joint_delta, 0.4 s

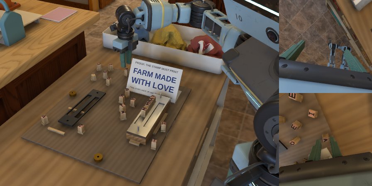R joints 136 92 -101 93 -90 91 51, 413 -610 69, 0 0 -100, -77 -64 0, 25. L joints 161 59 -87 108 121 -115 57, 414 307 329, 0 0 -100, 0 -100 0, 110. Torso joints 280. Base. Camera 630 496 737, -20 -78 -59, -97 23 2

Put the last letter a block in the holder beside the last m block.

R491500496502499486501500 B500500500
